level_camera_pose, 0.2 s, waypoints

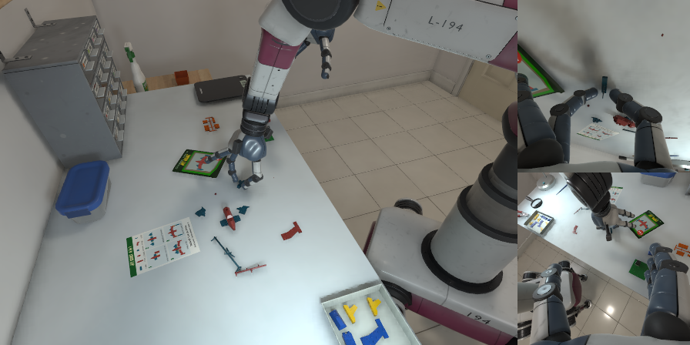R 96 323 736, -42 66 -63, -76 12 63, 126, tips 0 -75 145, 23 74 147, 0 74 147, -23 74 147. L -67 537 549, -26 96 -15, 75 10 -65, 17, tips 0 18 145, 23 -103 129, 0 -16 146, -23 -103 129. Camera 1309, -2 68 73, 100 4 0
R524581434458566437424512563126t500500500i500500500m500500500r500500500 L483634387474596485575510435017t500500500i500500500m500500500r500500500

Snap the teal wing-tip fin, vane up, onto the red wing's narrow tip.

L483634387473595486575511435017t500501501m500500499
